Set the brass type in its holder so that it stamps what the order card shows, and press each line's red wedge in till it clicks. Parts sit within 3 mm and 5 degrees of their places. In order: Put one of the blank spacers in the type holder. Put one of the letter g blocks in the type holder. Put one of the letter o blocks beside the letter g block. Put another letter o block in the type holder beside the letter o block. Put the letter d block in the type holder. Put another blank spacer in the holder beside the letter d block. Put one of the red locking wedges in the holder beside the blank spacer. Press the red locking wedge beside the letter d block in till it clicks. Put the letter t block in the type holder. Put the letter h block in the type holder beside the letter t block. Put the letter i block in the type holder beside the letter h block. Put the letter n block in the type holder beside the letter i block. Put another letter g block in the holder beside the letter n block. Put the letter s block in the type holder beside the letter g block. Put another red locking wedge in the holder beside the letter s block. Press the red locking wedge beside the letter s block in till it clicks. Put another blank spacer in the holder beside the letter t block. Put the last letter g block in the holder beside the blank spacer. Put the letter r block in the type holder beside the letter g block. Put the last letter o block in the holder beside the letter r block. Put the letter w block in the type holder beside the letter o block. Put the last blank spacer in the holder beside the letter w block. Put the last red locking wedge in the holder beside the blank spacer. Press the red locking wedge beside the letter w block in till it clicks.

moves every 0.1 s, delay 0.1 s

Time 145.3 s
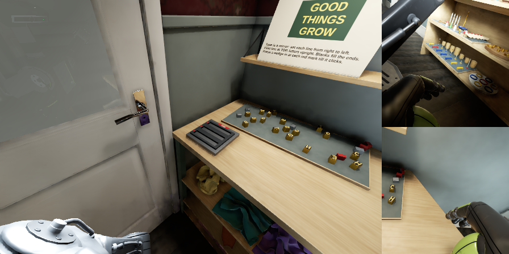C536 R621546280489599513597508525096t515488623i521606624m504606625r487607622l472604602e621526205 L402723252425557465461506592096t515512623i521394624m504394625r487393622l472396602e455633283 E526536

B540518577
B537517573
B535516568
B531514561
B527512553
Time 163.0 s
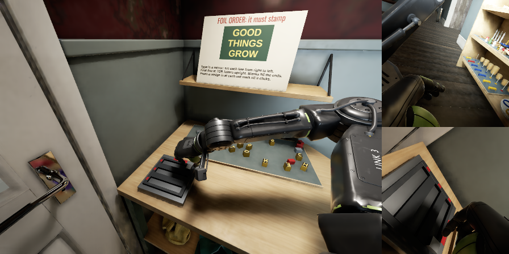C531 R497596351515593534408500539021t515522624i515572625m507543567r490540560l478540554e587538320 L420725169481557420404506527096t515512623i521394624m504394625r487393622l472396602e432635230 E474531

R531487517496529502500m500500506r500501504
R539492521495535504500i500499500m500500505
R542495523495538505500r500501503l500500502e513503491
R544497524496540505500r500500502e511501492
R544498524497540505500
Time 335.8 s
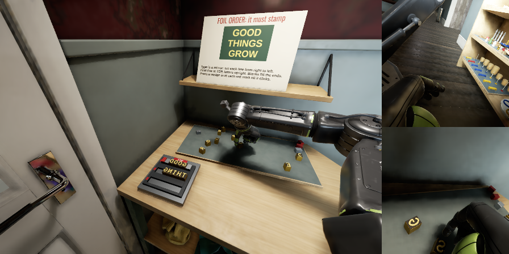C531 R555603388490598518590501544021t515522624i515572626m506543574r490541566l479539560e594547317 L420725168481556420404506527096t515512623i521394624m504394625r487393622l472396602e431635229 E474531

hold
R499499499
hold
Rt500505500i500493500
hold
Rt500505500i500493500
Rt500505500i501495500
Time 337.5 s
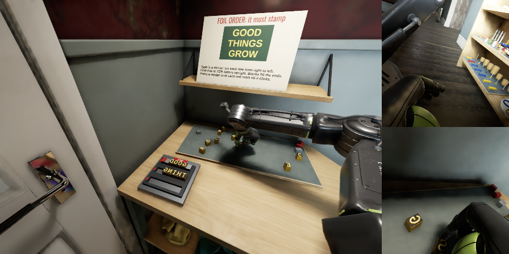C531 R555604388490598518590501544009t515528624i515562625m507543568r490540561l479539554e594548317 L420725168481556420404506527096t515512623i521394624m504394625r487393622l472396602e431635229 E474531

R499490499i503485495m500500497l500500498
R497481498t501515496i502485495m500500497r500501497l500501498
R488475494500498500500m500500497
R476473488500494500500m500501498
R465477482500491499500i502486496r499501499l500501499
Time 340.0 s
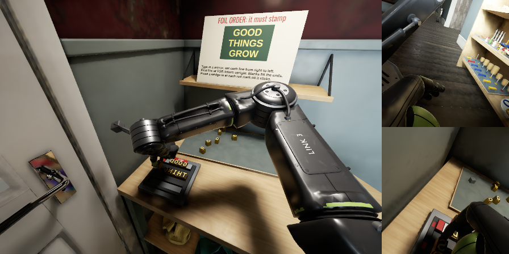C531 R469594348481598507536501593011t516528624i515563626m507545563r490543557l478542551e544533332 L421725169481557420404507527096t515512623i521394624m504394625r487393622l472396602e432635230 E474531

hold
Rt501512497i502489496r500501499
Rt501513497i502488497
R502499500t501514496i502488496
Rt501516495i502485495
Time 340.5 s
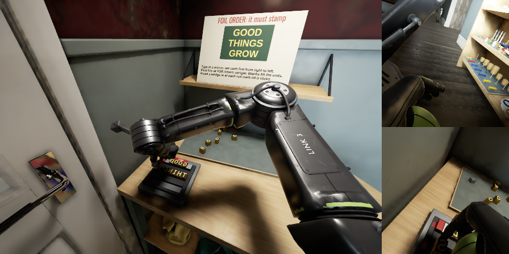C531 R469594348481598507536501593010t516529624i515562626m507545563r490543556l478542551e544534332 L421725169481557420404507527096t515512623i521394624m504394625r487393622l472396602e432635230 E474531

Rt501514496i502485495
Ri502486496m500500499
hold
Rt501513497
R501502500t501512497i502487496
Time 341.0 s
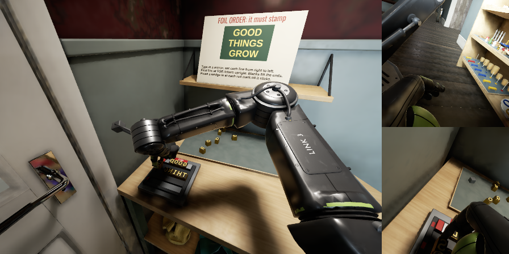C531 R469594348481598507536501593010t516529624i515562626m507545562r490543556l478542551e544534332 L421725169481557420404507527096t515512623i521394624m504394625r487393622l472396602e432635230 E474531

R502509500500502500500
R502512500t501511498i502489497
R502511500t501510498i502490497
R502508500t501509498
R502506499t501508498i501492498m500500501
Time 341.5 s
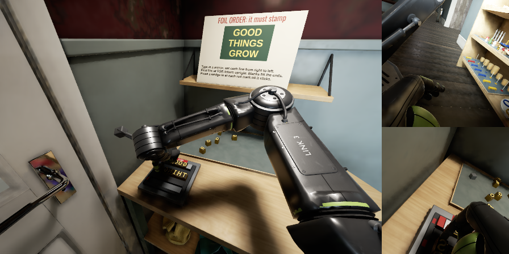C531 R470600349481598507538501593011t516528625i516562626m507545562r490543556l478542551e544537333 L421725169481557420404507527096t515512623i521394624m504394625r487393622l472396602e432635230 E474531

R502504498t501507498r500500501
R503502498i500493498m500499502r500499501l501499501
R502501499t500506498m500499502r500499502
R501501499i501493498m500499502l501499502
Rt500508498i501491497
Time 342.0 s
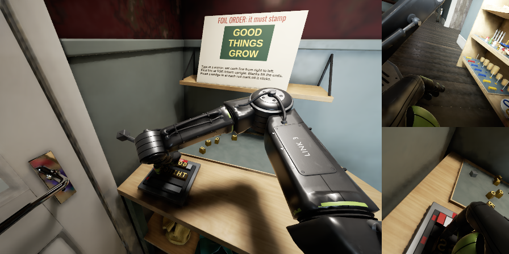C531 R471602348481598507538501593010t515528624i515563626m507544565r490542558l479541552e544538333 L421725169481557420404507527096t515512623i521394624m504394625r487393622l472396602e432635230 E474531

Rt501512497i502488496r499500499l500501500
Rt502515496i503485495m500501499l500501499
Rt502518495i503483494r500501498
Rt502519495i503482494m500501498l500500499
Rt501509498i501491498m500500499
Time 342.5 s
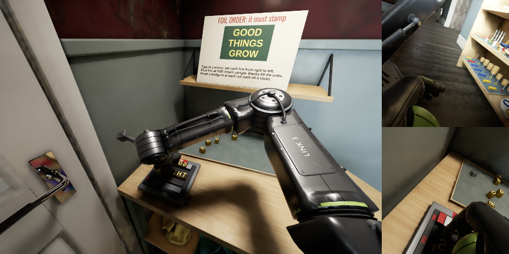C531 R471602348481598507537501593010t515529624i516563626m507545563r490543556l478542552e544538333 L421725169481557420404507527096t515512623i521394624m504394625r487393622l472396602e432635230 E474531

Rt500499500i499500500m500499501r500499501l500500501
R501498500t500497500i500502500l500500501
R501497500t500495500i500504500
R501492500t500493500i500509500m500500502r500499502l500500501
R502484500m500500504r500498503l500500503
R512480502500497498500t500498500i500504499m499500506r500497504l501498504e514488496
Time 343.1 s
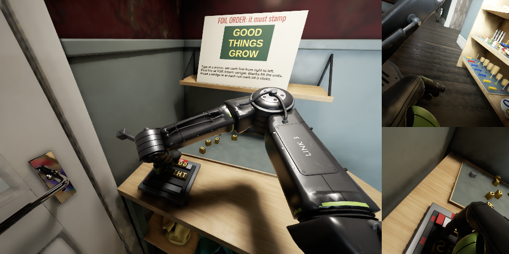C531 R471598349481598507537501593021t515522624i515571626m507544566r490541559l478542553e545536333 L421725169481557420404507527096t515512623i521394624m504394625r487393622l472396602e432635230 E474531

R528482507499493496500m499500506r500498503l500499503e533490495
R544487511498488494500m499500505r500500502e550495492
R555491513497483491500r500500502l500500502e562501488
R560494514498478488500m500500502r500500502e565506483
R561496516499476487500r500500502e564511478
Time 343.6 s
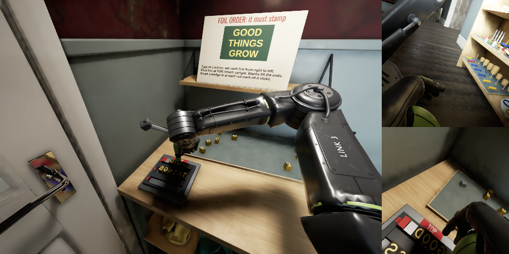C531 R495592354494600500513500599021t515522624i516572625m506544573r490539563l478540558e572535327 L421725169481557420404506527096t515512623i521394624m504394625r487393622l472396602e432635230 E474531

R561498516500474486500r500500502l501500501e560517474
R561498514501473485500e557521470
R561499513503472484500r500501501l501499502e553523466
R562499513505472485500r500501501l500499501
R562499513506472485500
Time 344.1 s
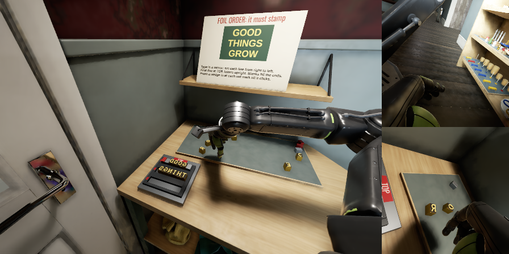C531 R529592362519598507464500593021t515522624i516572625m506543574r490540566l479539560e602547310 L420725169481556420404506527096t515512623i521394624m504394625r487393622l472396602e431635230 E474531

R562498513508473486500
R562499513509474488500
R562501512509475489500
R562501513508477490500e518535458
R561501515508480491500e511530466
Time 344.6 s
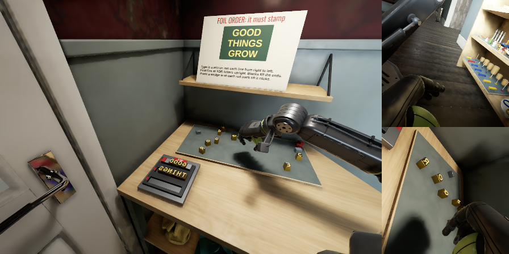C530 R563592370529590533426500567021t515522624i516572625m506543574r490540566l478539560e617566286 L420725169481557420404506527096t515512623i521394624m504394625r487393622l472396602e431635230 E474531

R560500516507485494500e506521475
R561500516504492497500e503515483
R561500515
R561500515
R559502514
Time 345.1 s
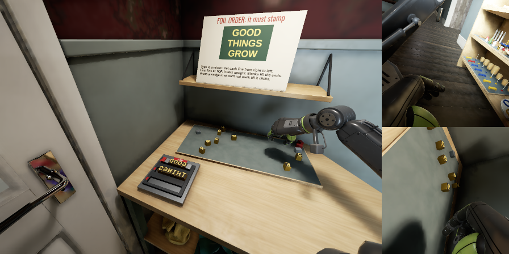C530 R597592378528586543417499556021t515522624i516572625m506543574r490540566l478539560e619573278 L420725169481557420404506527096t515512623i521394624m504394625r487393622l472396602e431635230 E474531

R554504514e498499507
R545506512
R535507510
R525508508
R516508506
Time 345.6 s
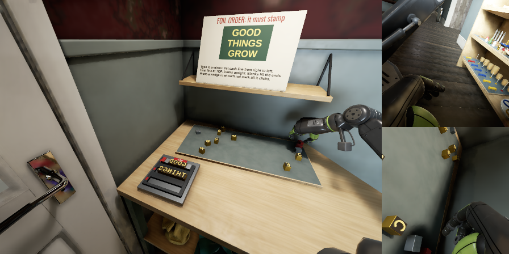C531 R619596384528586543417499556021t515522624i516572625m506543574r490540566l478539560e618571282 L420725169481557420404506527096t515512623i521394624m504394625r487393622l472396602e431635229 E474531

R508506503
R502503501
hold
R499499500
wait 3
R497499501
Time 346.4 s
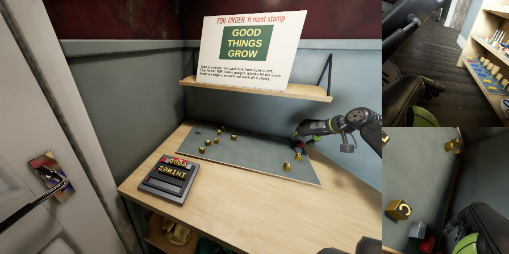C531 R622598385529586543417500556021t515522624i516572625m506543574r490540566l478539560e618571282 L420725169481557420404506527096t515512623i521394624m504394625r487393622l472396602e431635229 E474531

hold
hold
hold
R499506500500499500500
R500513500500497500500
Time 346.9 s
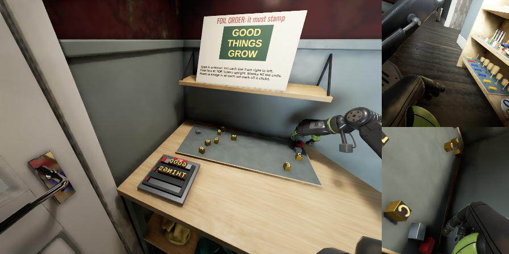C530 R621599385528586543417500555021t515522624i516572625m506543574r490540566l478539560e618571282 L420725169481557420404506527096t515512623i521394624m504394625r487393622l472396602e431635230 E474531

R501514500
R500510500
hold
R498501500
hold
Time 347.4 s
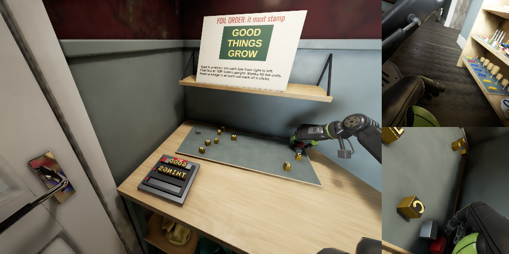C530 R622604385527586544416500554021t515522624i516572625m506543574r490540566l478539560e618571282 L420725169481557420404506527096t515512623i521394624m504394625r487393622l472396602e431635230 E474531

hold
Rt500506500i500496500
Rt500511500i500490500
Rt500505500i500494500
Rt501509498i501491498m500500499r500500499l500500499
Rt502521493i503480493m500500497r500500497l500500497
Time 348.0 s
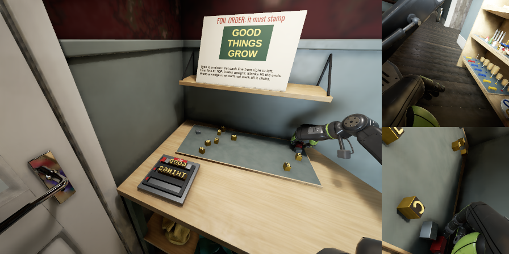C530 R622604385527586544416500554010t515529624i516565625m506544574r490540566l478539559e618571282 L420725169481557420404506527096t515512623i521394624m504394625r487393622l472396602e431635230 E474531

Rt504534485i505469486l501500497
Rt504534484i506468484m500500497r500500497
Rt504534484i506467484m500500497r500500497l501501498
Ri506467484m500500497l501501498
Rm500500497r500500497l500500498
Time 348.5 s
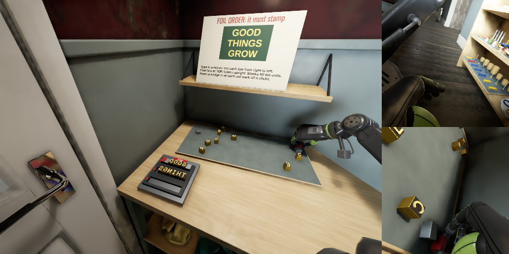C531 R622604385527586544416500554007t516532624i515564624m506544569r490540561l479540555e618571282 L420725169481557420404506527096t515512623i521394624m504394625r487393622l472396602e431635230 E474531

Rt503532485i506468485m500500497r500500497l500500498
R499497500t503531486i505470486m500500497l500500498
R499489500t503530487i505470487m500500497r500501498l500501498
R496480499500499499500t503529487r500501498l500501498
R484474496500495499500m500501498
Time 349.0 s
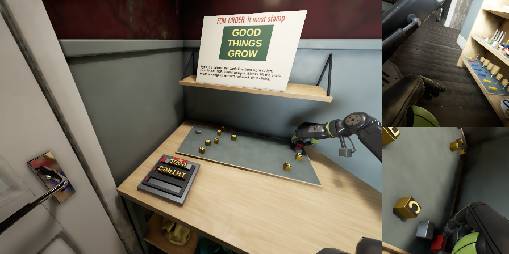C531 R621600385528585544415500553007t515532623i516564625m506544564r491541558l479541552e618571282 L420725169481557420404506527096t515512623i521394624m504394625r487393622l472396602e431635229 E474531

R471474493500490500500t504529488r499501499l500501499
R459480491499487500500e499502501
R451487489499484500500t504527489i504472488r499501499e499504501
R448492487500483500500
R447496486500483500500t504527489i504473488r500502499
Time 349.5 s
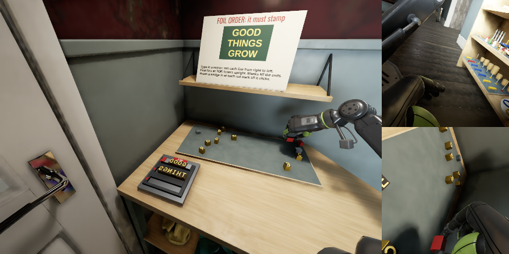C531 R600591380516585550405500531007t515532624i517564625m506545563r490542556l478542551e618571282 L420724169481557420404506527096t515512623i521394624m504394625r487393622l472396602e431635230 E474531

R446497486500483501500
R445498487499482501500
R444499487499482500500i505473489
R444500488500482500500
R445500488500482501500t503526489
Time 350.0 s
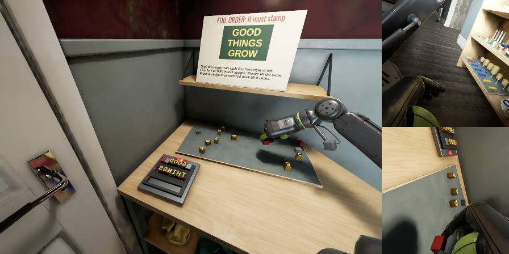C530 R570590373500585552400501499007t515532624i515564625m506545563r490543556l478542551e618568285 L420725169481557420404506527096t515512623i521394624m504394625r487393622l472396602e431635230 E474531

R446500488500482501500
R446500488500483500500
R446500488500483500500
R447500487500482501500
R448499486500482501500
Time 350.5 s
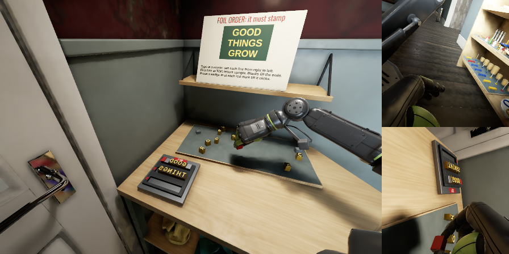C531 R541591366483585549406500466007t515532624i515564625m506545563r490543556l478542551e614559295 L420725169481557420404506527096t515512623i521394624m504394625r487393622l472396602e431635230 E474531

R447498487500483500500e482476526
R445498487500483500500e478473529
R446497487500482500500
R447499487499482500500
R447498488500483501500
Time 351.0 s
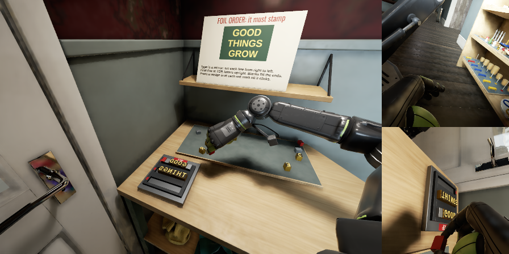C531 R512590359469586541422501438007t515532624i515564625m506545563r490543556l478542551e601547311 L420725169481557420404506527096t515512623i521394624m504394625r487393622l472396602e431635230 E474531

R446499488500483501500
R445499488500482501500
R446500489500483500500
R448502490500484500500e454493525
R451503490500484501500e454499522
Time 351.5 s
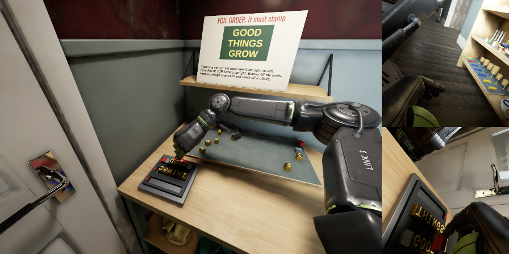C531 R483591352457586528445500416007t515532624i515564625m506545563r490543556l478542551e579541326 L420725169481557420404506527096t515512623i521394624m504394625r487393622l472396602e431635229 E474531

R459504490501486501500e460507518
R468506492500489500500
R478507495500493500500
R486507497500495501500e487513506
R493504498e494512504
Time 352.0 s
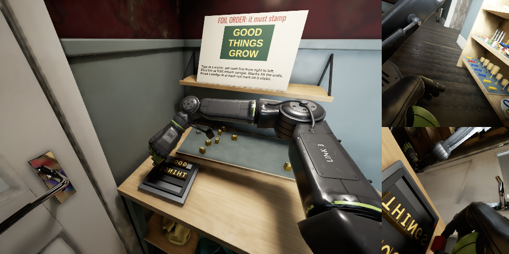C531 R467594349452586520462500408007t515532624i515564625m506545563r490543556l478542551e563546333 L421725169481557420404507527096t515512623i521394624m504394625r487393622l472396602e432635230 E474531

hold
hold
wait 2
R501499500
R502499499
hold
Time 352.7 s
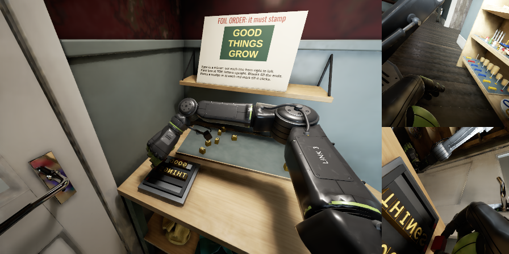C531 R467595349452585519462500407007t515532624i515564625m506545563r490543556l478542551e563547333 L421725168481556420404507527096t515512623i521394624m504394625r487393622l472396602e431635229 E474531

R501499499
hold
hold
R500506501
R501512502
R501512501
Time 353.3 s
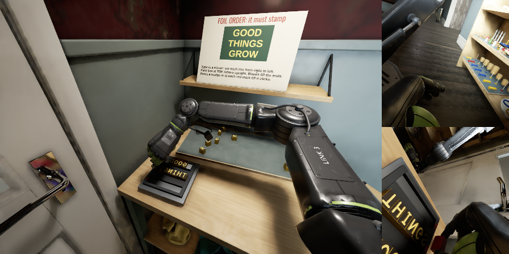C531 R467597349452586519462499408007t515532624i515564625m506545563r490543556l478542551e563549333 L421725169481557420404507527096t515512623i521394624m504394625r487393622l472396602e431635229 E474531

R501507500
R501503499
R502501498
R502502499
R501504499
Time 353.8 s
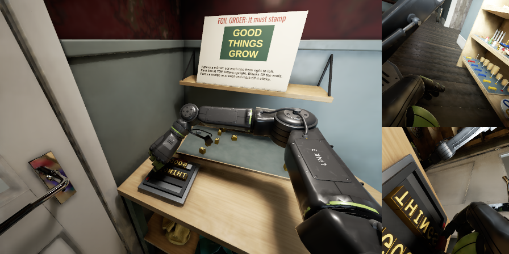C531 R468600349452585519462500408007t515532624i515564625m506545563r490543556l478542551e564550333 L421725168481557420404507527096t515512623i521394624m504394625r487393622l472396602e432635229 E474531

R501504499
R501503499
R502502499
R502502499
hold
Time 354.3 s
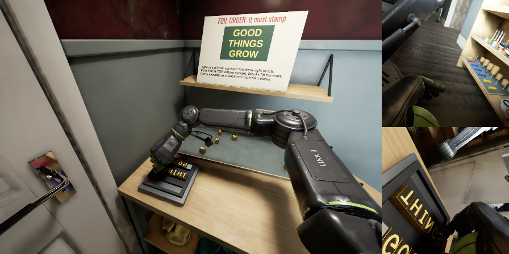C531 R468602349452585519462500408007t514532623i515564625m506545563r490543556l478542551e564551333 L421725168481557420404507527096t515512623i521394624m504394625r487393622l472396602e432635229 E474531

hold
hold
R501499499
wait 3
Rt503516495i503483494
R501499499t500503499i500497499
Rt500498500i500502500
Rt500497500i500504500
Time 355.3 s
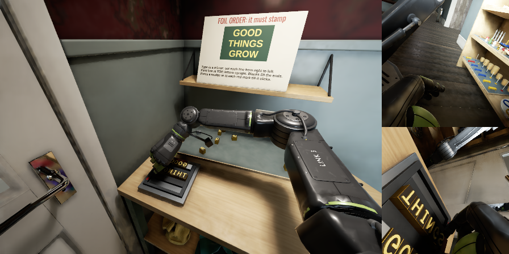C531 R468603349452585519462499408010t514531624i515566625m506545563r490543556l478542551e564551333 L421725168481557420404507527096t515512623i521394624m504394625r487393622l472396602e432635229 E474531

Rt500493500i500505500m500500502r500499501l500499501
Rt501492500i500506500m500499506r500499502l500500503
Rt501494501i500506501m500500506r500498506l500499504
Rm500500506r500499504l501497504
Ri500499500m500500506r500498508l501498506
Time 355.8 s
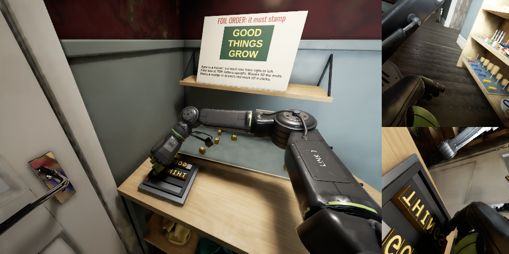C531 R468602349452585519462500407021t514523624i515574626m506544569r490541561l478540555e564551333 L421725169481557420404507527096t515512623i521394624m504394625r487393622l472396602e431635229 E474531

Rt501504499i501495499r500499505l501499504
R500499499t501500500i500497500m500500502r500500502l500500502
R500498499m500500501r500500501l500500501
R500496500r500500501
R500493500t500499500
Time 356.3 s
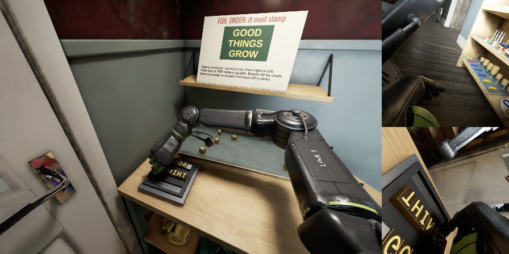C531 R468602349452585519462500407019t515523624i515571626m506544574r490540566l478539559e564551333 L421725168481557420404507527096t515512623i521394624m504394625r487393622l472396602e431635229 E474531

R499491499499500497500
R497489499497500490500
R495490499496500487500
R496494500497500492500
hold
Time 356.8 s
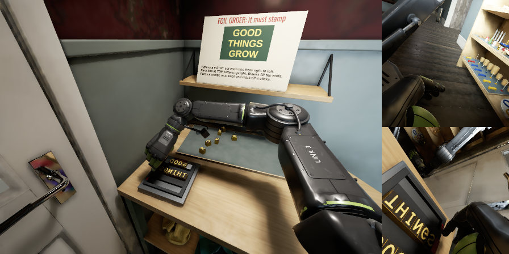C531 R468598349464592515462500407020t515523624i515571626m506544574r490540566l478539560e557547334 L421725169481557420404507527096t515512623i521394624m504394625r487393622l472396602e432635229 E474531

hold
R501499499
Rt500509500i500489500
R500500499t500512500i501487500
R500501500t500511500i501488500
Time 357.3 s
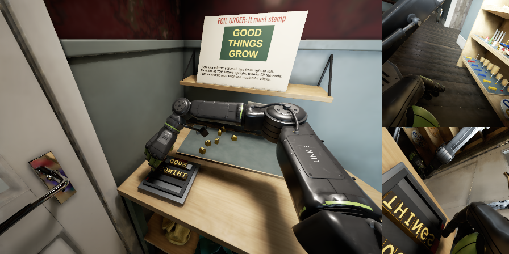C531 R468598349464592515462500407009t515529624i515563626m506544574r490540566l478539560e557547334 L421725168481557420404507527096t515512623i521394624m504394625r487393622l472396602e432635229 E474531

R500501500t500504500
R500502500t500503500
R500503499t500501500i500497499
R500504499t500507498i501491497m500500499r500500499l501500499
R501504500t500502500i500499500m500500501r500501500l501500500
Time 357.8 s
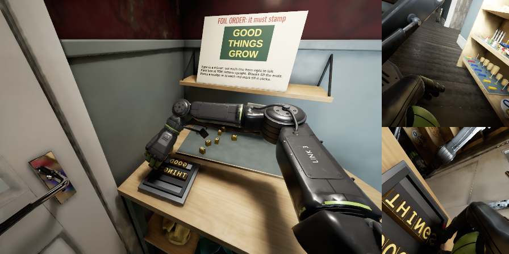C531 R467600349464592515462500407000t515536624i516556625m506544574r490540566l479539559e557548335 L421725169481557420404507527096t515512623i521394624m504394625r487393622l472396602e432635229 E474531

Ri500501500r500500501
R501503501m500500501r500500501
hold
hold
R501492501t500489500i499510499
R502484503500503499500t500484500i499514499e502490498
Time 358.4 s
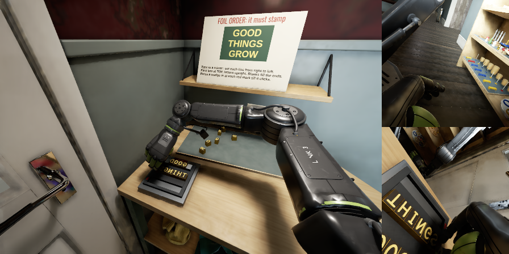C531 R468600349463592515462500407000t515537624i516558626m506544575r490540566l479539560e557548335 L421725169481557420404507527096t515512623i521394624m504394625r487393622l472396602e431635229 E474531

R507481512499514498500t500488500i499512500e509485496
R513486522498526496500t500495500i500504501e517486494
R518490530497534496500t500501500e521488493
R520493533496539496500t500501500e520486492
R520496536495541496500
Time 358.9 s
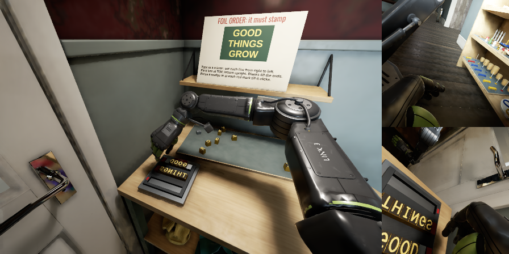C531 R474593360477594524428500430017t515524624i515570626m506544575r490540566l479539560e565541331 L421725168481556420404507527096t515512623i521394624m504394625r487393622l472396602e431635229 E474531

R520498537495541497500
R521499538495541498500e509486493
R522499538494541498500
R521498538494542499500e502491496
R521498537494542500500e502499499
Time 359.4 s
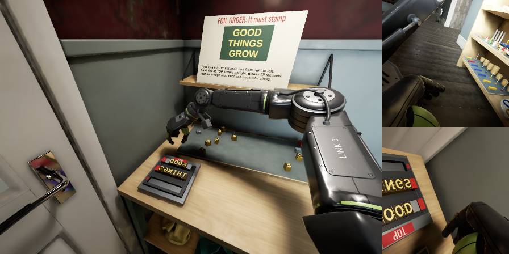C531 R486593381500598521400500500017t515524624i515569626m506544575r490540566l479539560e568535328 L420725168481557420404506527096t515512623i521394624m504394625r487393622l472396602e431635229 E474531

R522499538494541502500e500502501
R523499539495541502500e496502502
R523499540495542503500e491501503
R521499540496541504500e488504505
R520500536497538504500
